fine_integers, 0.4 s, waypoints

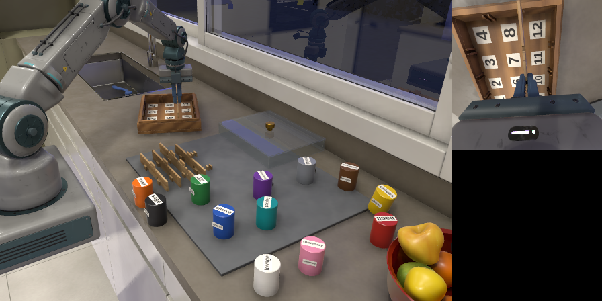R 618 363 67, 2 5 -100, 90 -44 0, 4. Base. Camera 12 -847 563, 49 74 -46, 83 -56 0
61769,36278,6709,-26457,-16429,-702,441,0,0,0

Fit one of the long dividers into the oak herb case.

61815,36246,6168,-26574,-16493,-254,0,-1,0,5
